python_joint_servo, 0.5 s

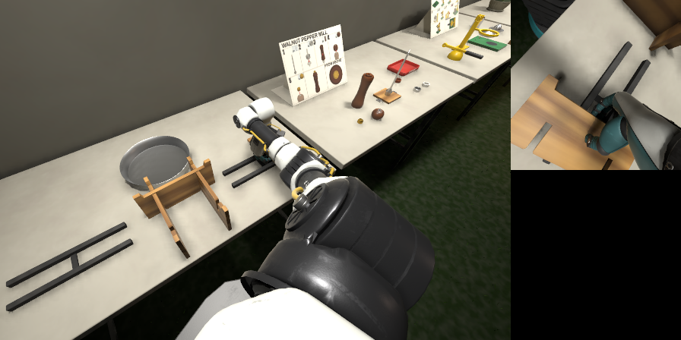R joints 23 43 57 36 -87 -91, 352 -636 31, -22 -60 -77, 27 72 -64, 33, tips 15 23 125, 23 71 126, 6 71 125, -10 40 66, -21 39 60. Torso joints 455. Base. Head -55 50. Camera 35 -70 702, 37 -52 -77, -82 -57 0
arm.servo_j([0.394, 0.753, 0.993, 0.635, -1.517, -1.593])
arm.gripper.move(0.033)
arm.move_thumb(0.015, 0.023, 0.125)
arm.move_index(0.023, 0.071, 0.126)
arm.move_middle(0.006, 0.071, 0.125)
arm.move_ring(-0.010, 0.040, 0.066)
arm.move_little(-0.021, 0.039, 0.060)
torso.move(0.455)
base.move(0.000, 0.000, 0.000)
head.move(-0.961, 0.874)

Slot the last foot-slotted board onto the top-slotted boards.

arm.servo_j([0.400, 0.731, 0.978, 0.547, -1.505, -1.588])
arm.gripper.move(0.032)
arm.move_index(0.024, 0.071, 0.126)
arm.move_middle(0.006, 0.070, 0.126)
